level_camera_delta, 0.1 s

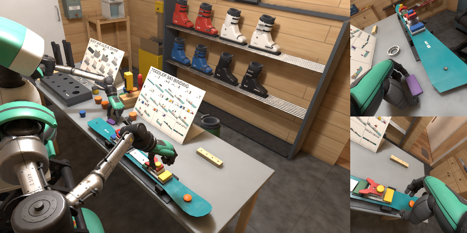R -19 640 649, 1 100 1, 86 -1 51, 41, tips 15 19 124, 24 74 126, 6 75 125, -10 41 66, -21 39 59. L -318 799 1146, -19 96 -21, -75 0 66, 34, tips 15 -13 124, 15 -78 125, 6 -45 62, -10 -42 56, -22 -42 51. Base. Camera 817, 3 55 83, 100 -5 0

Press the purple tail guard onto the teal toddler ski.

R500500500500500500501t500500500m500500500r500500499l500500500 L502500503503500498485t501485498i501515498m500500500r500500500l501501501 B500500500
